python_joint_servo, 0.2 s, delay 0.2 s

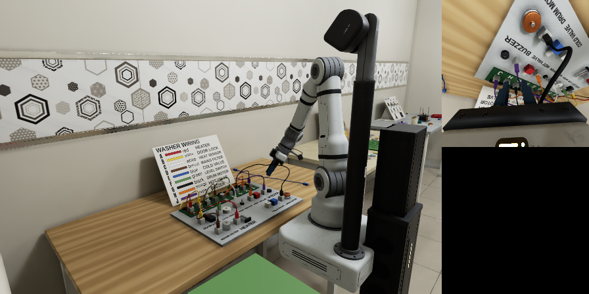R joints 31 6 139 53 37 -116, 426 -90 946, 39 34 -86, -66 76 0, 26. Torso joints 455. Base. Camera -384 958 1415, 72 -65 -25, -68 -73 -3
arm.servo_j([0.532, 0.108, 2.419, 0.931, 0.653, -2.016])
arm.gripper.move(0.026)
torso.move(0.455)
base.move(0.000, 0.000, 0.000)

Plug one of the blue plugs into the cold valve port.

arm.servo_j([0.429, -0.061, 2.229, 0.381, 0.825, -1.216])
